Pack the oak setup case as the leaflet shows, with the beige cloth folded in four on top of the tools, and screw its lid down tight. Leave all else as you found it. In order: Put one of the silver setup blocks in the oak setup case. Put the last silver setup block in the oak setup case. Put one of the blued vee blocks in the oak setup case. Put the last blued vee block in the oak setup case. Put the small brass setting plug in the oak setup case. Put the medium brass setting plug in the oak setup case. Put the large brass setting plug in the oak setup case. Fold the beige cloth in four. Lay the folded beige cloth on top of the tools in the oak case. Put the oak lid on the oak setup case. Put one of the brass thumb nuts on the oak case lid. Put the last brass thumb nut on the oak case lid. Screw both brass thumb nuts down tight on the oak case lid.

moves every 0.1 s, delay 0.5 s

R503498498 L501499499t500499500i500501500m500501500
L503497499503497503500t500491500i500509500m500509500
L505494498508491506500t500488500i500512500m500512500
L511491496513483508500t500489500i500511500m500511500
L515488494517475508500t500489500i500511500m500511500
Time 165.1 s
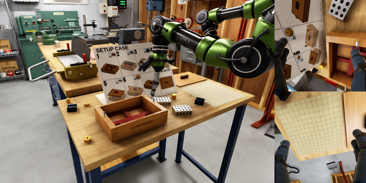C525 R597565483500600500464500593126t500425646i512574647m488574647e647482438 L514571436469588536528545415126t500575645i512426647m488426647e579527363

L519487492518469505500t500489500i500511500m500511500
L521488490517466500500t500489500i500511500m500511500
L522491490516466495500t500499500i500500499m500500499
L522493490515467491500t500491500i500506500m500506500
L522494490514468488500t500497500i500504500m500504500
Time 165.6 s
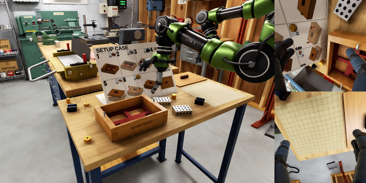C525 R597565483500600500464500593126t500425646i512574647m488574647e647482438 L515569435458582540535555424107t500563646i512438647m488438647e583528359

R502499498 L523494489513467484500
L525495488512465480500t500494500i500506500m500506500
L527495486511463477500t500484499i500513500m500513500
L529498485509461474500t500495500i500504500m500504500
L530500485508458472500t500505500i500496500m500496500
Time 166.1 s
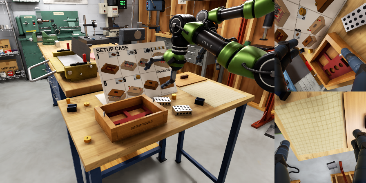C525 R598565483500600500464500593126t500425646i512574647m488574647e647482438 L523565431442575533566566465085t500551646i512449647m488449647e591531349

L529504486507456472500t500510500
L527508487507454473500
L525512488506452475500
L523515489505451477500
L521519490505450481500
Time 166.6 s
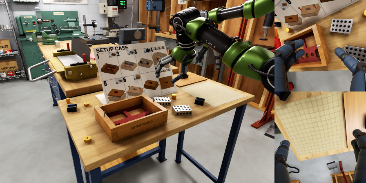C525 R597565482500600500464500593126t500425646i512574647m488574647e647482438 L536563425458589515589538525068t500542646i512457647m488457647e593532345

L520522491504449484500
L518525492503450488500
L515525493502453491500
L511522495501461495500
L508517497500471497500
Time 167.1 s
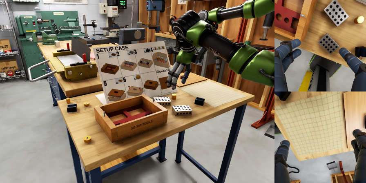C525 R597565483500600500464500593126t500425646i512574647m488574647e647482438 L546569419487599503557505582080t500549646i512452647m488452647e598533338

L504511498500482499500
L503505499500491500500
hold
hold
hold
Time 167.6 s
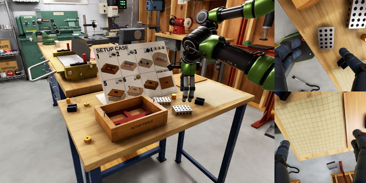C525 R598565482500600500464500593126t500425646i512574647m488574647e647482438 L552579417500600501499499600080t500549646i512452647m488452647e604532331

hold
hold
L502499499
L502499498
hold
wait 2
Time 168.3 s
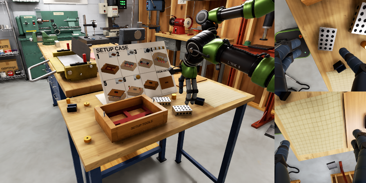C525 R598565482500600500464500593126t500425646i512574647m488574647e647482438 L552581416500600501487499599080t500549646i512452647m488452647e606532328

Lt500512500i500510500m500510500
Lt500515500i500516501m500516501
hold
Li500513501m500513501
Li500513500m500513500
Li500513500m500513500
Li500514499m500514499
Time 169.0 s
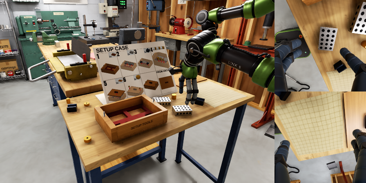C525 R598565482500600500464500593126t500425646i512574647m488574647e647482438 L552581416500600501487499599081t500558646i512459647m488459647e606532328

Li500511499m500511499
Li500507499m500507499
hold
hold
L502507499
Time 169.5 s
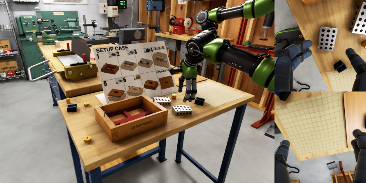C525 R598565482500600500464500593126t500425646i512574647m488574647e647482438 L552581416500600501487499599068t500564646i512479648m488479648e606532328

L503516499
L504525498
L504529498
L503529497500499500500
L502527498
L501523498
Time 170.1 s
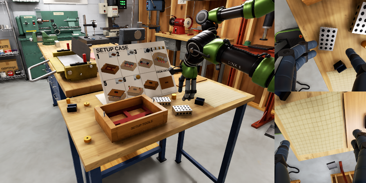C525 R598565482500600500464500593126t500425646i512574647m488574647e647482438 L553582416500600501487499599061t500564646i512485647m488485647e606532328

L501519499
L501512499
hold
hold
hold
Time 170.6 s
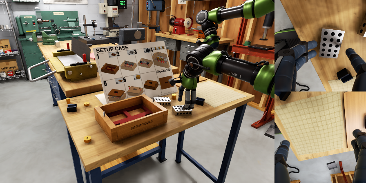C525 R598565482500600500464500593126t500425646i512574647m488574647e647482438 L553594415500600500487500599061t500564646i512485647m488485647e606532327

Lt500490500i500509499m500509499
Lt500487500i500514495m500514495
hold
Lt500488499m500508496
Lt500483499i500511494m500512493
Lt500480499i500515492m500516491
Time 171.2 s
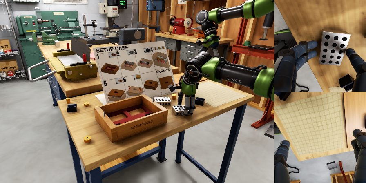C525 R598565482500600500464500593126t500425646i512574647m488574647e647482438 L553598415500600500487500599061t500564646i512485647m488485647e606532327

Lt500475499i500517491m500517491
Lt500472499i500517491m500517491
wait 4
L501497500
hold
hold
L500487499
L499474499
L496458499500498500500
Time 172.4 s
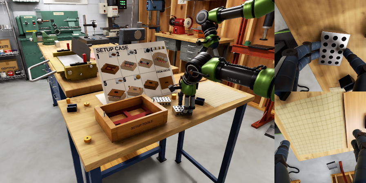C525 R597565483500600500464500593126t500425646i512574647m488574647e647482438 L553599415500600500487500599045t500555644i512494644m488493644e606532328

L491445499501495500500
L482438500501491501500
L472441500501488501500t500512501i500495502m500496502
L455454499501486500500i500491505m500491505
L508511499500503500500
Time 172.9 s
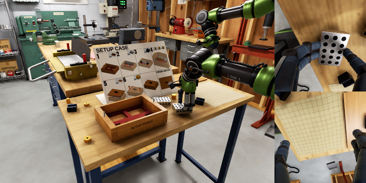C525 R597565483500600500464500593126t500425646i512574647m488574647e647482438 L553592415500600500486500599045t500555644i512494644m488493644e606532327

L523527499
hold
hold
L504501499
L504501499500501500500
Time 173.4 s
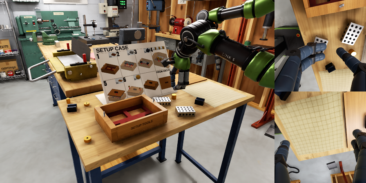C525 R598565482500600500464500593126t500425646i512574647m488574647e647482438 L541571416500600502472498596027t500546646i512502640m488502640e603532332

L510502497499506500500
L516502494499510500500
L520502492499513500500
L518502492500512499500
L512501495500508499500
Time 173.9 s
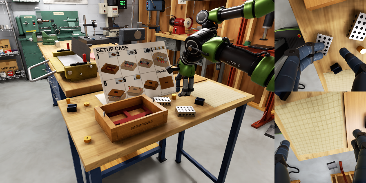C525 R598565482500600500464500593126t500425646i512574647m488574647e647482438 L549579415500600502480498598033t500550646i512500641m488500641e606532329

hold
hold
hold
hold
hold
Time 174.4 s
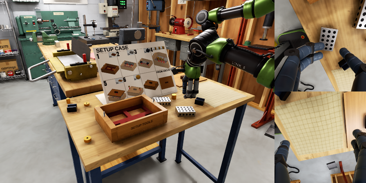C525 R598565482500600500464500593126t500425646i512574647m488574647e647482438 L556580413500600501496499600033t500550646i512500641m488500641e608532325

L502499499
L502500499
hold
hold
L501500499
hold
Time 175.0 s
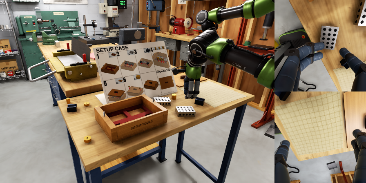C525 R598565483500600500464500593126t500425646i512574647m488574647e647482438 L556580413501600500497500600033t500550646i512500641m488499641e608532325

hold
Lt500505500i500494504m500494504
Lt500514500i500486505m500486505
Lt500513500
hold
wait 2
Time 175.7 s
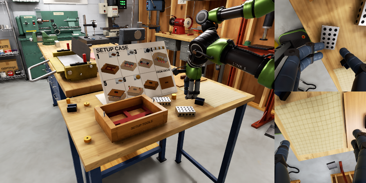C525 R598565482500600500464500593126t500425646i512574647m488574647e647482438 L556581413501600500497500600035t500551646i512499642m488499642e608532325

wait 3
L501507500
L500515500500500501500
L500525501
L500531501500499501500
L501532500
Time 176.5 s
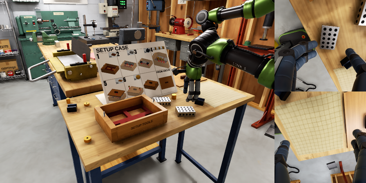C525 R598565482500600500464500593126t500425646i512574647m488574647e647482438 L556581413501600500497500600060t500563646i512486646m488486646e608532325

L501530499
L500524499
L500520499
L500512499
hold
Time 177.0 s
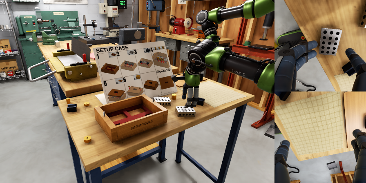C525 R598565482500600500464500593126t500425646i512574647m488574647e647482438 L556591413500600500496500600060t500563646i512486646m488486646e608532325

hold
hold
Lt500490500i500510498m500510498
Lt500487500i500513495m500513495
hold
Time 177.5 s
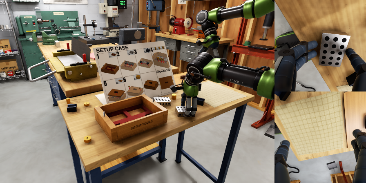C525 R598565482500600500464500593126t500425646i512574647m488574647e647482438 L555599413500600500496500600060t500563646i512486646m488486646e607532326

Lt500489499i500508496m500508496
Lt500484499i500513494m500513494
Lt500480499i500517491m500516492
Lt500476499m500517491
Lt500472499i500517491
Lm500517491
hold
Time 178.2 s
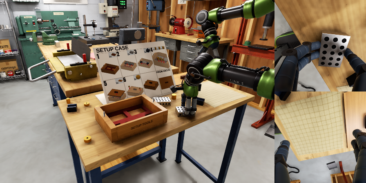C525 R597565483500600500464500593126t500425646i512574647m488574647e647482438 L555599413500600500496500600045t500556644i512494644m488494644e607532326

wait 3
L501498500
L501497500
hold
hold
L501487500
L500475500
L496457500501497500500
L489443499501493500500
L479436499502488500500
L467438499502485501500
L451452499502484501500
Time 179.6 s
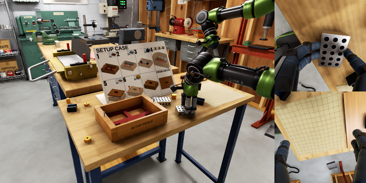C525 R597565483500600500464500593126t500425646i512574647m488574647e647482438 L555597413500600500496500600045t500556644i512494644m488494644e607532326

L436468498502484501500
L427484498502484501500
L426496498502484501500
L428509498502484501500
L434521497502484501500
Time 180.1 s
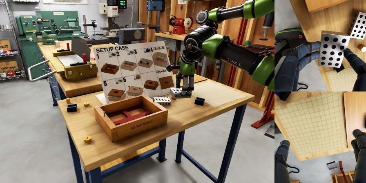C525 R598565482500600500464500593126t500425646i512574647m488574647e647482438 L547574414499600502482498598045t500556644i512494644m488494644e606532328

L451534497501487502500
L470541497501490502500
L487539498
L497531499
L502518500
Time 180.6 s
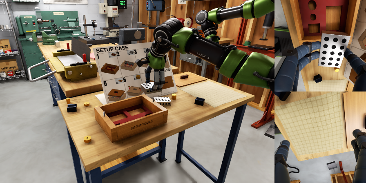C525 R597565483500600500464500593126t500425646i512574647m488574647e647482438 L513573414499600504457495590045t500556644i512494644m488494644e590532344

hold
hold
hold
L501498499
L501498499
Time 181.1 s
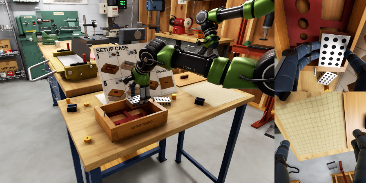C525 R597565483500600500464500593126t500425646i512574647m488574647e647482438 L504587413497600505449495586045t500556644i512494644m488494644e586531346

L501500499501499500500
L501502500502499499500
L500504500502499498500
L500504500502500498500
L500504500502500498500
L500504499504500498500
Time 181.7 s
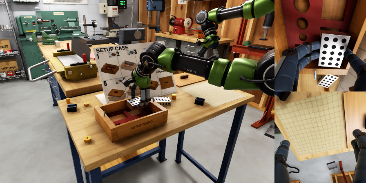C525 R597565483500600500464500593126t500425646i512574647m488574647e647482438 L504589413497600505449494586045t500556644i512494644m488494644e587531346

L500504499505500499500
L501504498505500499500
L501504499
L501503500
L501501499
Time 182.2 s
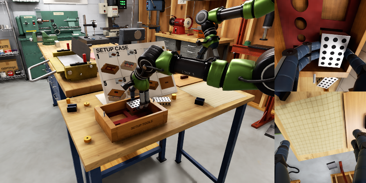C525 R597565483500600500464500593126t500425646i512574647m488574647e647482438 L504592414501600508448494585045t500556644i512494644m488494644e585531346

L501499498
L500498496
L500498495499500501500
L500499497495500501500
L501500499493500502500
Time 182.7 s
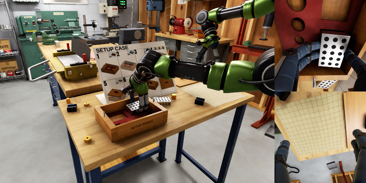C525 R597565483500600500464500593126t500425646i512574647m488574647e647482438 L504595413502599512448491585045t500556644i512494644m488494644e585531346

L501501501493500503500
L501502501
L501502501
L501502501500500502500
hold
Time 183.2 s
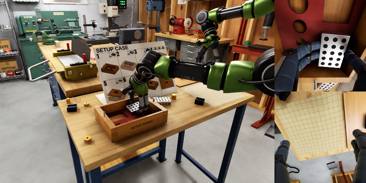C525 R598565483500600500464500593126t500425646i512574647m488574647e647482438 L504595413501600507448494585045t500556644i512494644m488494644e585531346

hold
hold
Lt500507499i500493501m500493501
Lt500513499i500488502m500488502
Lt500516498
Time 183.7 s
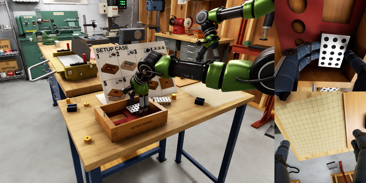C525 R597565483500600500464500593126t500425646i512574647m488574647e647482438 L504597413498600503448496586045t500556644i512494644m488494644e585531347

L502500499t500517497i500490501m500490501
L502499500t500516496i500495501m500496501
L501499501t500513496i500499501m500500501
Lt500508496i500504501m500504501
Lt500502496i500508500m500508500
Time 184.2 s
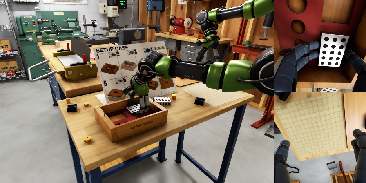C525 R597565483500600500464500593126t500425646i512574647m488574647e647482438 L504597413498600503448496586056t500560645i512488645m488487645e585531347

Lt500497497i500511499m500510499
Lt500491499i500511498m500510498
L502501500t500493504i500498500m500498500
Lt500493504
Lt500496505
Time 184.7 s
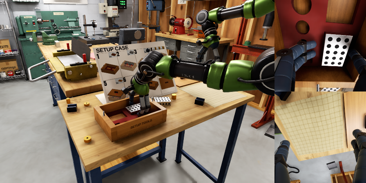C525 R598565482500600500464500593126t500425646i512574647m488574647e647482438 L504597413498600503448496586066t500569642i512486646m488486646e585531347

L502498498t500495504i500494501m500494501
L503491497t500495503i500493501m500493501
L504480496i500494501
L505465496t500494499i500499500m500499500
L502499499t500495498i500503500m500503500
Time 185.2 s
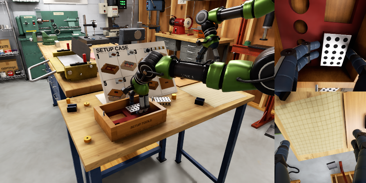C525 R597565483500600500464500593126t500425646i512574647m488574647e647482438 L503597414498600504448495586055t500561645i512489645m488489645e585531347

hold
L500517501
Lt500500499
hold
Lt500490501i500493501m500493501
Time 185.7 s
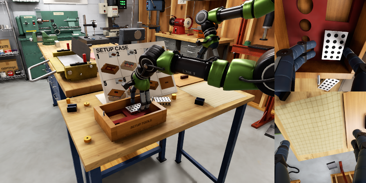C525 R597565483500600500464500593126t500425646i512574647m488574647e647482438 L504590413498600504448495586055t500556646i512484646m488484646e586531346

L501494500t500480501i500475501m500475501
L501486500t500478500
L501480500t500479500
L501477499t500493500
L501483499t500503500
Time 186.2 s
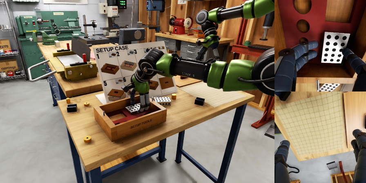C525 R597565483500600500464500593126t500425646i512574647m488574647e647482438 L504594413498600504448495586051t500554645i512486646m488486646e586531346

L501490499t500507500i500499499
hold
hold
hold
hold
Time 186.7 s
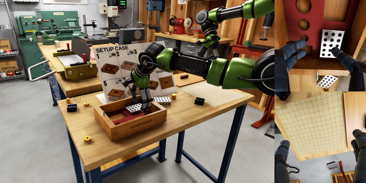C525 R597565482500600500464500593126t500425646i512574647m488574647e647482438 L504588413498600504448495586054t500533645i512462647m488462647e586531346

hold
hold
L502500500
hold
hold
L501499499
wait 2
L505491502500503500500
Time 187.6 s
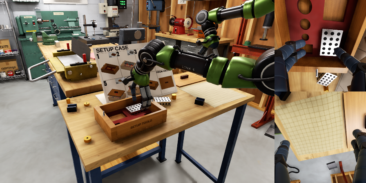C525 R597565483500600500464500593126t500425646i512574647m488574647e647482438 L504587413498600504448496586060t500539645i512462646m488462647e586531346

L510483507500506500500
L521474517499512500500
L532471526499516499500
L543476536498520499500
L549486541498521499500
L550497541498520499500
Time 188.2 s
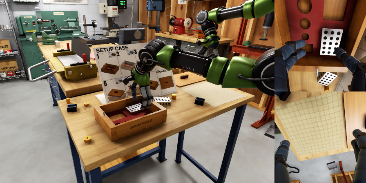C525 R597565483500600500464500593126t500425646i512574647m488574647e647482438 L504586414498600504450496586060t500539645i512462646m488462647e586531346

L546505537499518499500
L536510528499514499500
L526511519500510500500
L515507510
hold
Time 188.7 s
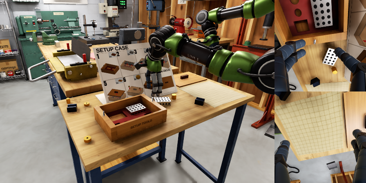C525 R598565483500600500464500593126t500425646i512574647m488574647e647482438 L520577427499600501474498596060t500539645i512462646m488462647e587531348

hold
hold
L501500499
Lt500510500i500509500m500509499
Lt500520500i500511501m500513500
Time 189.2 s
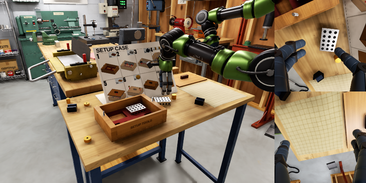C525 R597565483500600500464500593126t500425646i512574647m488574647e647482438 L532581437499600500490500600060t500539645i512462646m488462647e588531351

Lt500519500i500511501
Lt500515500i500511501m500511501
Lt500509500i500512500m500512500
Li500512499m500511499
Lm500508499
hold
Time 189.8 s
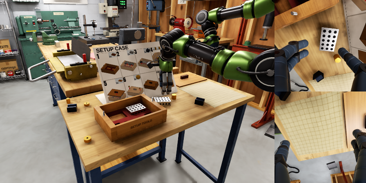C525 R597565483500600500464500593126t500425646i512574647m488574647e647482438 L533581437500600501490499600066t500554646i512471647m488472647e589531351

hold
hold
L502505500
L502512501
L503523501499500499500
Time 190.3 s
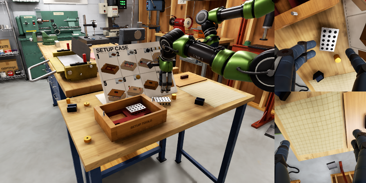C525 R597565483500600500464500593126t500425646i512574647m488574647e647482438 L533581437500600501490499600061t500563646i512485647m488485646e589531351

L503529502
L503530501
L502527501
L502522500
L502518499
hold
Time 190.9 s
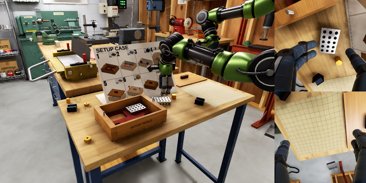C525 R597565483500600500464500593126t500425646i512574647m488574647e647482438 L533586437500600500490500600061t500563646i512485646m488485646e588531351

L501504499
hold
hold
hold
Lt500487500i500514495m500514495
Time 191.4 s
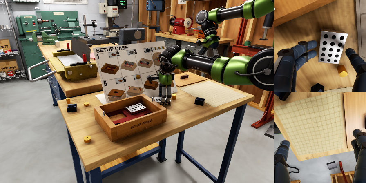C525 R597565483500600500464500593126t500425646i512574647m488574647e647482438 L533597438501600499490501600061t500563646i512485646m488485646e588531352

hold
Li500512496
Lt500491499i500510496m500511495
Lt500485499i500514494m500515493
Lt500479499i500515493m500516492
Lt500474499i500516492m500516491
